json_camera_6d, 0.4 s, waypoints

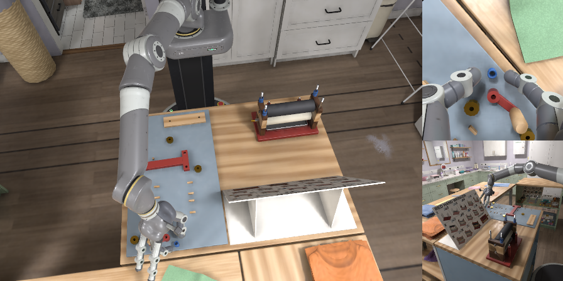R -115 313 996, 30 68 67, -61 68 -41, 32, tips 0 -29 176, 30 124 157, 0 27 178, -30 124 157. Base. Camera 1055, -4 -54 -84
{"arm": {"position": [-0.115, 0.313, 0.996], "rotation": [0.732, 0.281, -0.621, -0.610, 0.677, -0.412], "gripper": 0.032, "thumb": [0.000, -0.029, 0.176], "index": [0.030, 0.124, 0.157], "middle": [0.000, 0.027, 0.178], "ring": [-0.030, 0.124, 0.157]}, "base": [0.000, 0.000, 0.000]}

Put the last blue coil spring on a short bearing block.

{"arm": {"position": [-0.114, 0.323, 1.013], "rotation": [0.731, 0.281, -0.622, -0.611, 0.676, -0.412], "gripper": 0.033, "thumb": [0.000, -0.029, 0.176], "index": [0.030, 0.124, 0.157], "middle": [0.000, 0.027, 0.178], "ring": [-0.030, 0.124, 0.157]}, "base": [0.000, 0.000, 0.000]}
